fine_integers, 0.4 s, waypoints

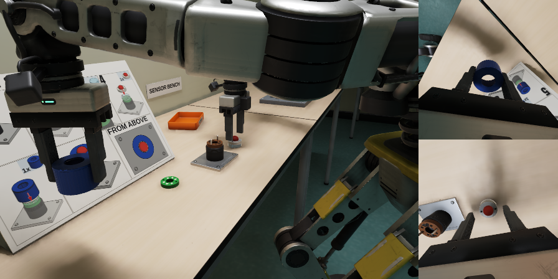R 328 -224 42, 0 0 -100, -54 -84 0, 64. L 608 208 146, 0 0 -100, 99 -11 0, 55. Base. Camera 429 561 320, -3 -93 -35, -100 4 -3
32824,-22360,4180,-30106,8902,-6,6404,60834,20822,14620,23390,20952,14,5500,0,0,0

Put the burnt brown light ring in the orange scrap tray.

36069,-17212,10163,-30127,8942,-32,6404,60834,20856,14598,23388,20951,15,4619,20,9,5
